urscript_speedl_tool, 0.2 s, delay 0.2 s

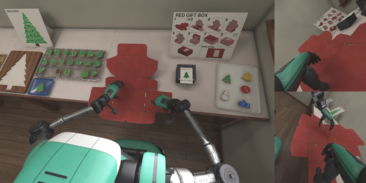R 30 915 262, -4 100 4, -83 -6 55, 28, tips 16 18 107, 16 77 107, 6 44 74, -10 40 66, -21 39 59. L -231 919 387, 16 91 38, -50 41 -77, 80, tips 15 1 124, 21 -94 126, 4 -94 126, -12 -95 122, -27 -94 107. Base. Camera 1764, -11 92 38, 99 12 0

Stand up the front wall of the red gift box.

speedl(in_tool([0.045, 0.081, 0.007, -0.05, -0.06, 0.61]), a=5) # right
rq_move(178) # right
set_thumb([0.000, 0.000, 0.000]) # right
set_index([0.000, 0.000, 0.000]) # right
set_middle([0.000, 0.000, 0.000]) # right
set_ring([0.000, 0.000, 0.000]) # right
set_little([0.000, 0.000, 0.000]) # right
speedl(in_tool([0.012, 0.017, -0.005, -0.16, 0.15, 0.39]), a=5) # left
rq_move(44) # left
set_thumb([0.000, 0.000, 0.000]) # left
set_index([0.000, 0.000, 0.000]) # left
set_middle([0.000, 0.000, 0.000]) # left
set_ring([0.000, 0.000, 0.000]) # left
set_little([0.000, 0.000, 0.000]) # left
set_base([0.000, 0.000, 0.00])
